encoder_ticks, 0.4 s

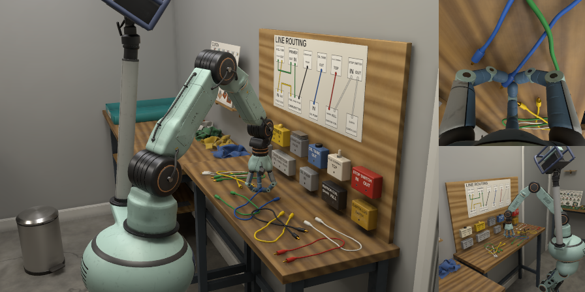R joints -27 29 106 -6 38 -97, 418 224 26, 0 0 -100, -63 78 0, 10, tips 0 -16 131, 10 7 131, -9 7 130. Torso joints 280. Base. Camera -278 -1259 714, 33 90 -29, 94 -35 -2
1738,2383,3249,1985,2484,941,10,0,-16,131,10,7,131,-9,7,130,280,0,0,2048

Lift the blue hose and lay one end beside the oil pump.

1746,2298,3249,1994,2566,974,0,0,-11,129,8,1,128,-10,3,129,280,0,0,2048
